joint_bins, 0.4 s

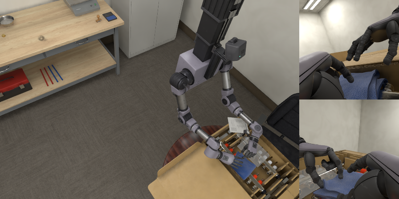R joints 18 -6 88 47 -61 -18, 595 -53 149, 8 66 -74, 89 29 35, 65, tips 21 34 125, 26 102 125, 5 127 121, -19 131 110, -43 116 93. L joints 33 -4 64 57 -65 -53, 636 36 126, 8 -54 -84, -62 63 -46, 27, tips 15 -17 125, 23 -76 126, 5 -44 74, -11 -40 66, -27 -38 60. Torso joints 483. Base. Camera 689 -1030 1735, -44 38 -82, 57 82 8

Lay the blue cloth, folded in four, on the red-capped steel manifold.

128 128 128 128 128 128 171 128 128 128 128 128 128 128 128 128 128 128 128 128 128 128 126 128 131 126 126 130 44 128 122 128 128 134 128 128 128 128 128 128 128 128 128 128 128 128 128 128
